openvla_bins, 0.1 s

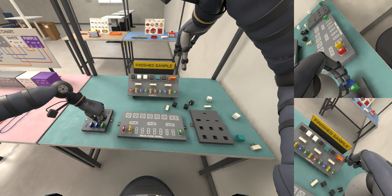R 124 -145 367, 0 71 71, 0 -71 71, 96, tips 15 -12 123, 21 106 124, 4 106 125, -13 107 122, -28 104 102. L -260 123 533, -6 71 71, -100 -9 1, 5, tips 15 -37 124, 23 -56 126, 6 -56 125, -10 -43 56, -22 -41 51. Base. Head 0 45. Camera 556, 0 -71 -71

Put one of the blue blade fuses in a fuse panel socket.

128 128 128 128 128 128 255 128 128 128 128 128 128 128 128 128 128 128 128 128 128 128 144 129 127 128 128 128 0 128 128 128 128 128 128 128 128 128 128 128 128 128 128 128 128 128 128 128 128
